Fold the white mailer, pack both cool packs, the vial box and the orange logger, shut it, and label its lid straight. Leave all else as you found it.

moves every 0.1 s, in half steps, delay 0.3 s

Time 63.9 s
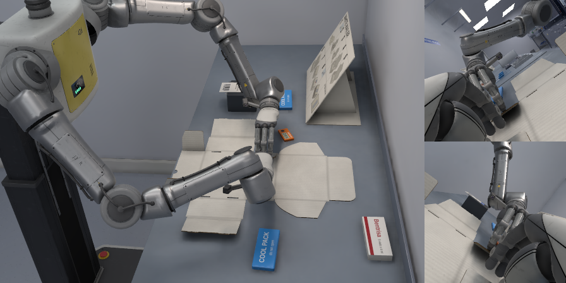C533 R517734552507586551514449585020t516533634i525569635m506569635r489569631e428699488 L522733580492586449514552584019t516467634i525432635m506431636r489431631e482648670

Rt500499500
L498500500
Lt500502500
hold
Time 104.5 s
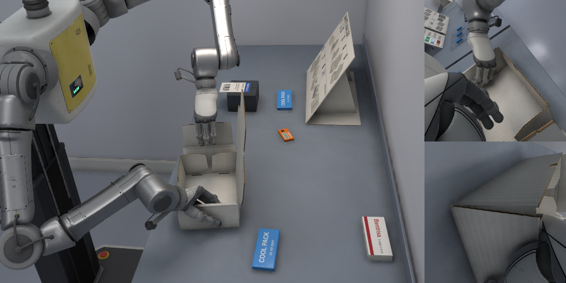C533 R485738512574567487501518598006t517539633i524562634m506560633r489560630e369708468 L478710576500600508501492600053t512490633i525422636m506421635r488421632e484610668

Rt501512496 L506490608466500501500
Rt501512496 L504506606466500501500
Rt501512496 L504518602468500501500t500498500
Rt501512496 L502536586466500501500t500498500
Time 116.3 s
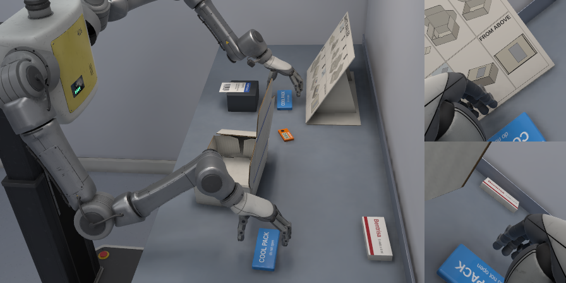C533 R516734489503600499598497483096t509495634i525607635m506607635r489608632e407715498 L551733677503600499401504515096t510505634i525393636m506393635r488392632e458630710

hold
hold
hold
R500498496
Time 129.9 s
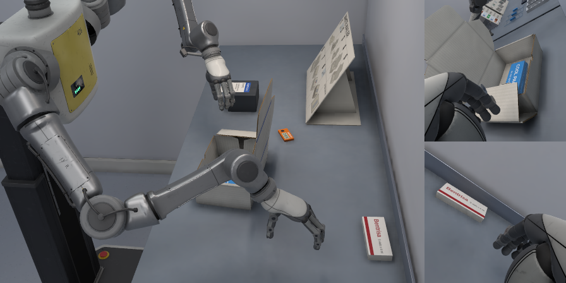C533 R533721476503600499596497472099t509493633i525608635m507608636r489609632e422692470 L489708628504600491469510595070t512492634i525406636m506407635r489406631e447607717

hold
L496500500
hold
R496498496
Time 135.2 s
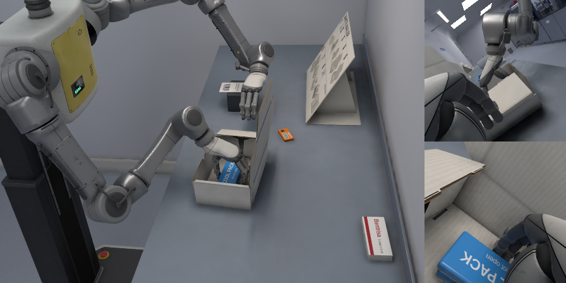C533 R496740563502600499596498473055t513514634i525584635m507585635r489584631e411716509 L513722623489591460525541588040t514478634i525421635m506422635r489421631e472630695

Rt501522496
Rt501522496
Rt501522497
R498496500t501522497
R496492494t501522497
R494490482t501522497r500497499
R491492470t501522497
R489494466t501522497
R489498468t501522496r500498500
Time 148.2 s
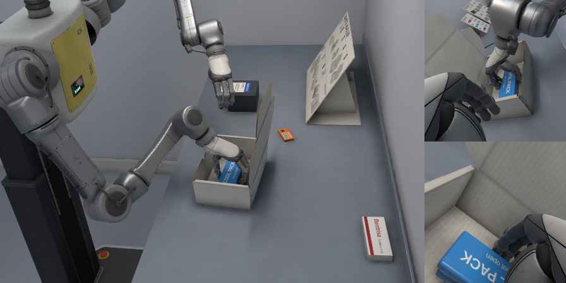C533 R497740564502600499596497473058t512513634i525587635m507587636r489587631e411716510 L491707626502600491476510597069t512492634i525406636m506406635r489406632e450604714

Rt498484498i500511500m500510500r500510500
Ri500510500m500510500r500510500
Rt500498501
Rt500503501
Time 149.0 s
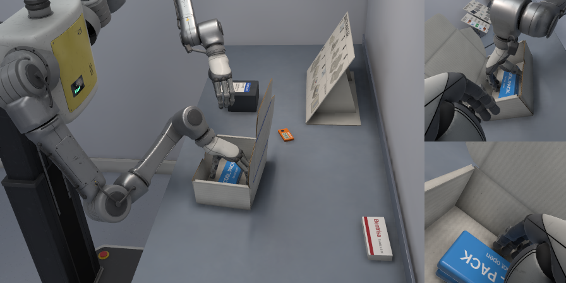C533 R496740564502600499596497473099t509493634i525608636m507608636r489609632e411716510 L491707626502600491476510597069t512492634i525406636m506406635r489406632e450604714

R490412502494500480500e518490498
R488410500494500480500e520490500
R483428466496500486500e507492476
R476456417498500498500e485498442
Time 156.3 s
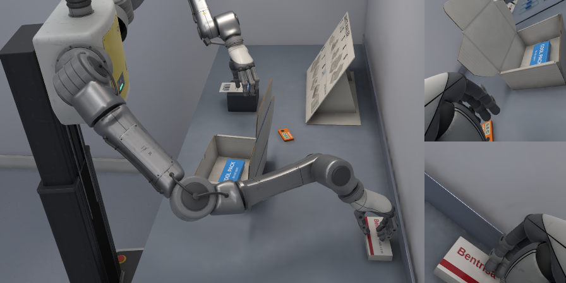C533 R587736491504600500599496488016t516534633i525566635m507567635r489568632e472690479 L510707642504600491460510591069t512492634i525406636m506406635r489406632e455604722

R460502503t499501500i500499500m500499500
R460500503t498492503i501506502m500504502
R462500503m501505502
R470502503i501504501m500503501
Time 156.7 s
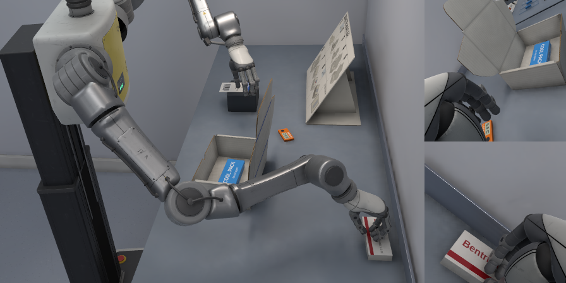C533 R582737492504600500599496487004t517542631i524561633m506563634r489568632e468692477 L510707642504600491460510591069t512492634i525406636m506406635r489406632e455604722

R480500502
R490498502m500499500
hold
Ri499499500
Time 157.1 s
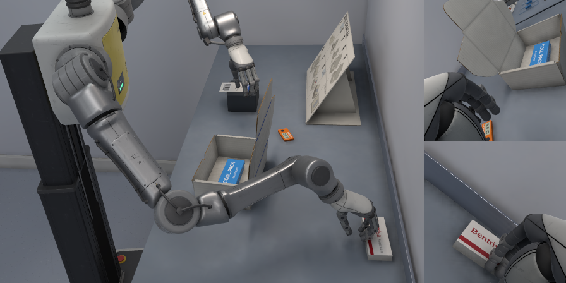C533 R575737492504600500599496487016t516535634i525566635m507567636r489568632e462695474 L510707642504600491460510591069t512492634i525406636m506406635r489406632e455604722

hold
hold
hold
R496496498
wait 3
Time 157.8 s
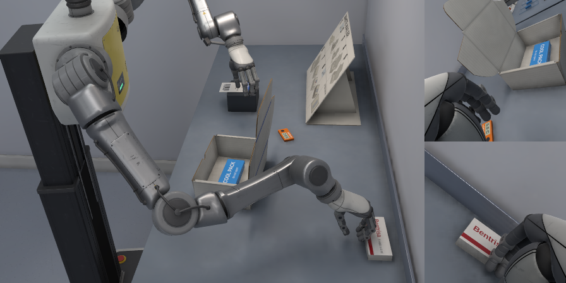C533 R574737493503600500599497487016t516534634i524566635m507567636r489568632e462696474 L510707642504600491460510591069t512492634i525406636m506406635r489406632e455604722

R512486498
R528476495
R542478493
R550488493
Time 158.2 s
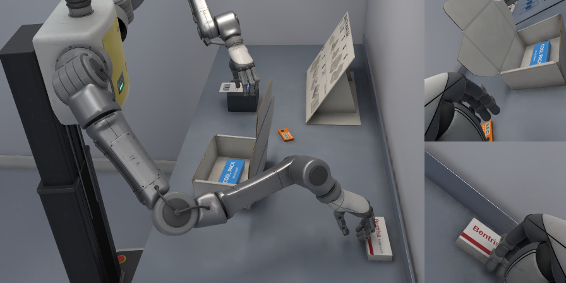C533 R575736492503600500599497487016t516534634i524566635m507566636r489568632e462695474 L510707642504600491460509591069t512492634i525406636m506406635r489406632e455604722

R546498495
R536506495
R518514496
R504516498
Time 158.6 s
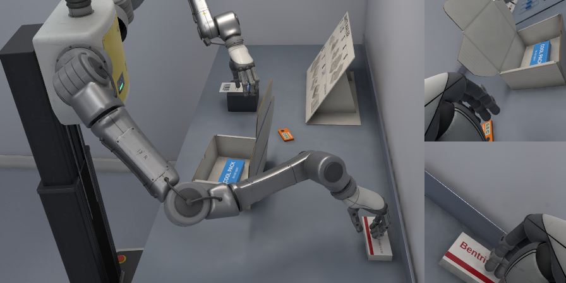C533 R584733491503600500599497487016t516534634i524566635m507567636r489568632e469691476 L510707642504600491460509591069t512492634i525406636m506406635r489406632e455604722

R498514500
R498512500
R498514500
hold
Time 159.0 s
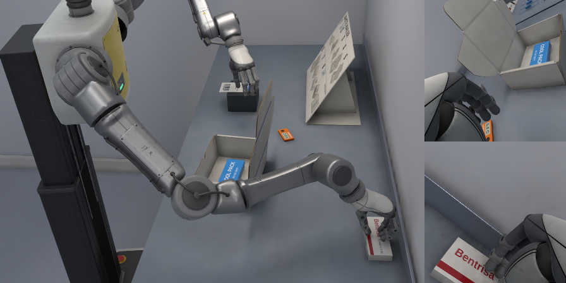C533 R587736491503600500599497487016t516534634i524566635m507566636r489568632e473689480 L510706642504600491460510591069t512492634i525406636m506406635r489406632e455604722

Rt500501500
hold
R496512500
R490510500
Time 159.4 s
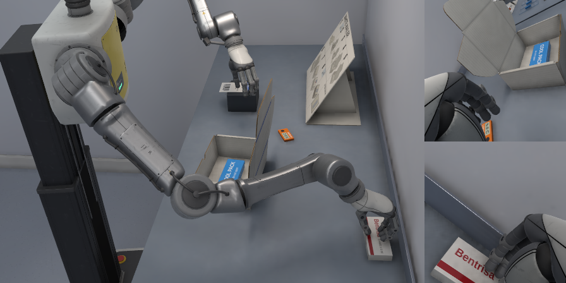C533 R587736491503600500599497487016t516534634i524566635m507566636r489568632e474689480 L510707642504600491460510591069t512492634i525406636m506406635r489406632e455604722

R484506502
R476506503
R468504503e476512483
R460504503t499495502
R458504503t500498501
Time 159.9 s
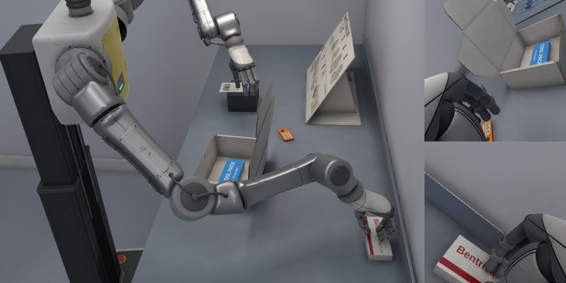C533 R585736491503600500599497487011t517539633i524566635m507566636r489568632e471691479 L510707642504600491460509591069t512492634i525406636m506406635r489406632e455604722

R460504503t500499500i501500500
R466504503
R476504501
R484502502
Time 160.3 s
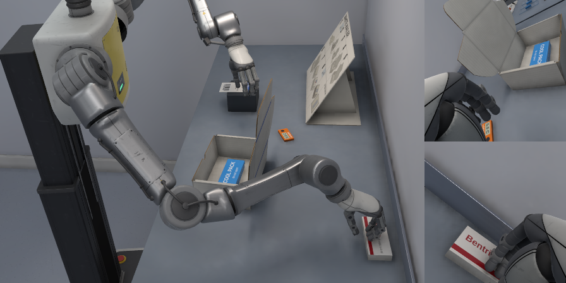C533 R579736492504600499599496487016t516534635i524566635m507567635r489568632e466693475 L510707642504600491460510591069t512492634i525406636m506406635r489406632e455604722

hold
R494498500
hold
hold
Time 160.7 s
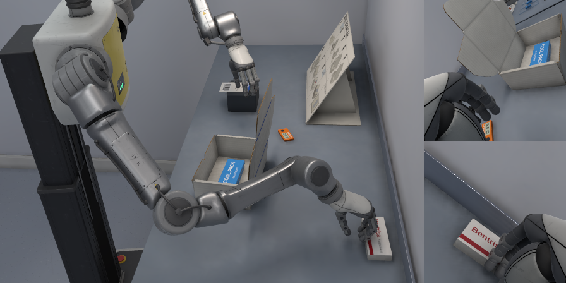C533 R575737492504600500599496487016t516534634i525566635m507567636r489568632e462695474 L510707642504600491460509591069t512492634i525406636m506406635r489406632e455604722

R498486498t500499500i499502500m500502500r500501500
R498476500t499495500i499505500m500505500r500505500
R498470500t499492500i500508500m500508500r500508500
R498474500t498490500i500510500m500510500r500510500
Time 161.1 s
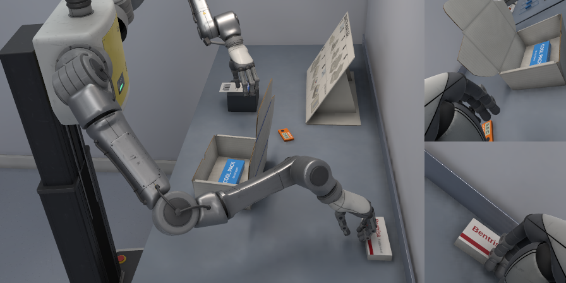C533 R574736492503600500599497487017t516534634i525567635m507567636r489568632e462695473 L510707642504600491460510591069t512492634i525406636m506406635r489406632e455604722

R502482498t498490500i500511500m500511500r500510500
R504492498502500498500t498490500i500511500m500511500r500510500
R506498498504498498500t498489500i500511500m500511500r500511500
R506504498506498498500t498489499i500510500m500510499r500511500
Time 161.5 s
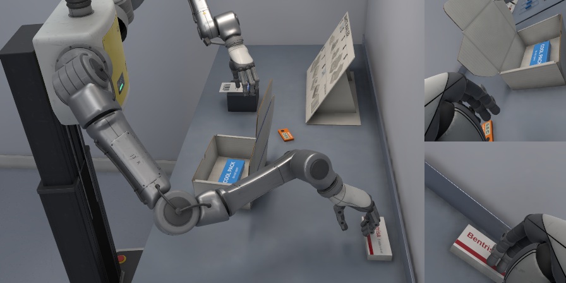C533 R574732492504600500599496487036t514525634i525577635m507577636r489578632e462694472 L510707642504600491460510591069t512492634i525406636m506406635r489406632e455604722

R510504496506500498500t498489499i500510500m500510499r500511500
R510504496506500496500t498489500i500510500m500510500r500510499
R512504496506500496500t498489500i500511500m500511500r500510499
R510506496506500496500t498490500i500511500m500511500r500511500
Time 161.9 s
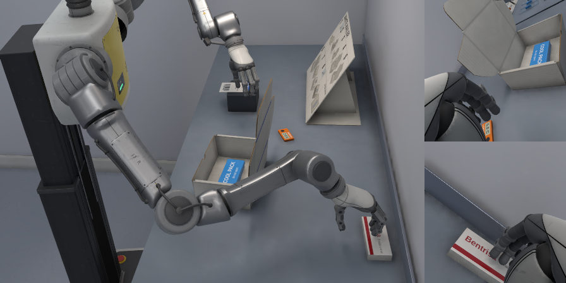C533 R576732492505600503599496488063t512511634i525591635m507591635r489592632e463693472 L510707642504600491460509591069t512492634i525406636m506406635r489406632e455604722

R512504496506500496500t498490500i500510500m500511500r500509500
R510504494506500496500t499491499m500510500r500508500
R510504496506498496500i500504500r500506500
R508504496506498498500i500503499
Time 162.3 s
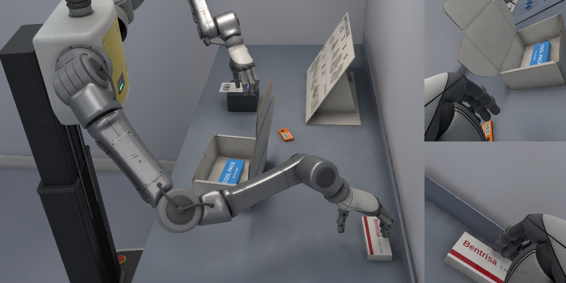C533 R580734492507599508599494487095t510495634i525607636m507607635r489607631e464693473 L510707642504600491460510591069t512492634i525406636m506406635r489406632e455604722

R508502498504500498500
R506500498504500498500
R502500498502500498500
hold
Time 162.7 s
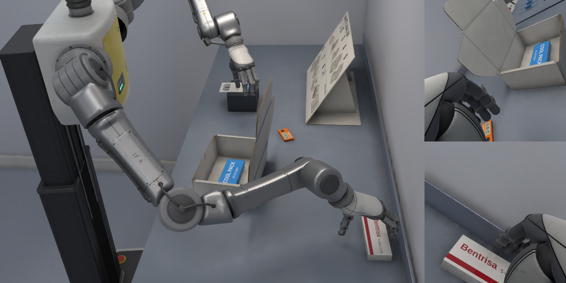C533 R582735491508599512599493488104t509490633i525611635m507613635r489613631e465693474 L510707642504600491460509591069t512492634i525406636m506406635r489406632e455604722

hold
hold
R500508500
R502518500
R500522500
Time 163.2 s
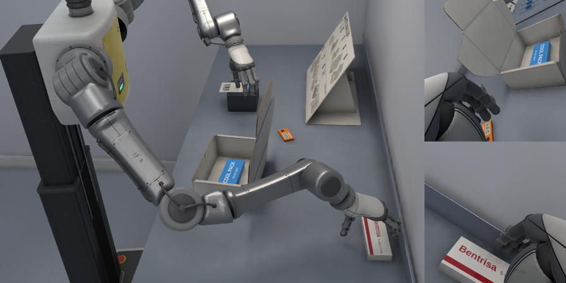C533 R583735491509599513599492488104t509490633i525612634m507613635r489613631e465693474 L510707642504600491460509591069t512492634i525406636m506406635r489406632e455604722

R498520500
R498512500
hold
R492498504496500502500
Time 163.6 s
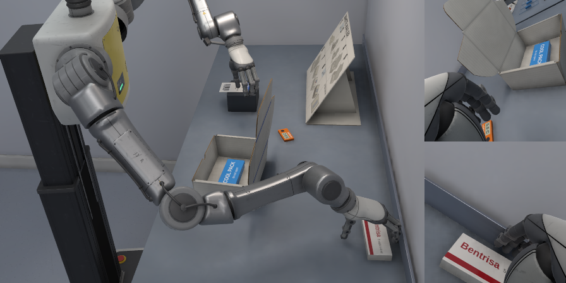C533 R583738491509599513599492488104t509490633i525612634m507613635r489613631e466693475 L510707642504600491460509591069t512492634i525406636m506406635r489406632e455604722

R486500508490500504500
R484502510484502508500
R486500510480502510500
R490498508486500508500
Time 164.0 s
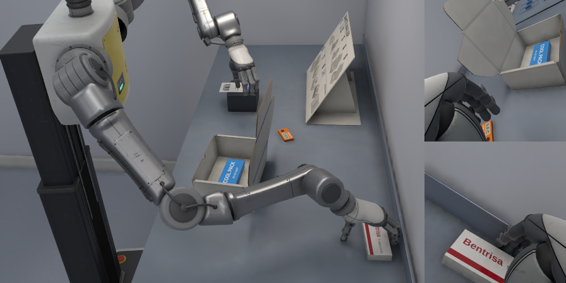C533 R583740491509599512599493488104t509490633i525612634m507613635r489613631e466694476 L510707642504600491460509591069t512492634i525406636m506406635r489406632e455604722

R496498504494500504500
hold
hold
Rt501504501i500495501m500498500r500498500
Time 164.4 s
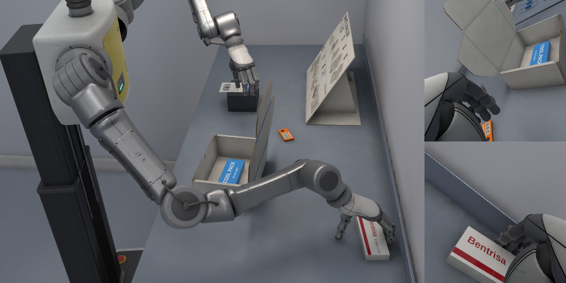C533 R580740493503600500599497488104t509490633i525613634m507613635r489613631e466694477 L510707642504600491460510591069t512492634i525406636m506406635r489406632e455604722

Rt501507501i500491501m500494500r500495500
Rt502510500i500489500m500491500r500492500
Rt502510500i500490500m500490500r500490500
Rt502510500i500490500m500490500r500490500
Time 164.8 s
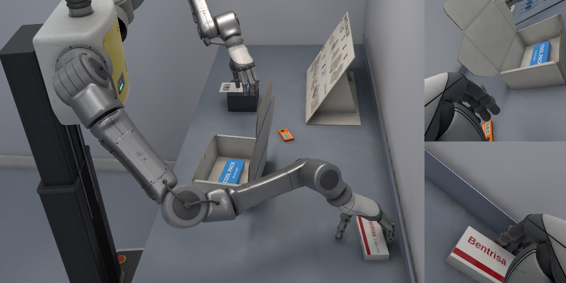C533 R580740493503600500599497488098t509494634i525607635m507610635r489611631e467694478 L510707642504600491460510591069t512492634i525406636m506406635r489406632e455604722

Rt502510500i500490500m500490500r500490500
Rt502510500i500489500m500490500r500490500
Rt502511500i500489500m500489500r500489500
Rt502510500i500489500m500489500r500489500
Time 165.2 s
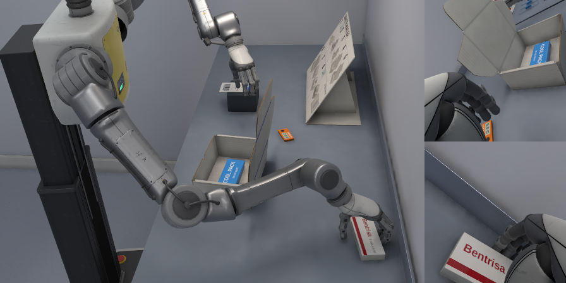C533 R580740493503600500599497488075t511506634i525595635m507599635r489599631e467694478 L510707642504600491460510591069t512492634i525406636m506406635r489406632e455604722

Rt502509500i500489500m500489500r500489500
Rt500499500i499500500m500501500r500500499
R500500498t500509499i499498499m500501499r500499500
R504500498t501518498i499495499m500500499
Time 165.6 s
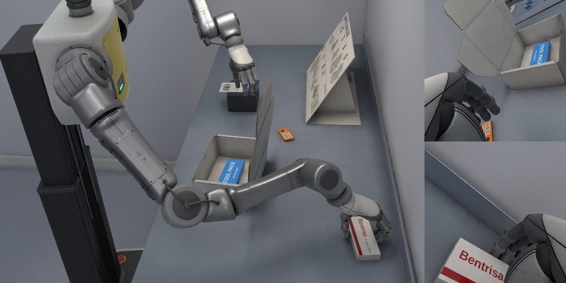C533 R580740493503600500599497488054t513514634i525584635m507586635r489587632e467694478 L510707642504600491460510591069t512492634i525406636m506406635r489406632e455604722

R508498498t502522497i500490499m500495499r500498500
R508498500t501520497
Rt501520497i499487498m500492499
R500498500t501520497
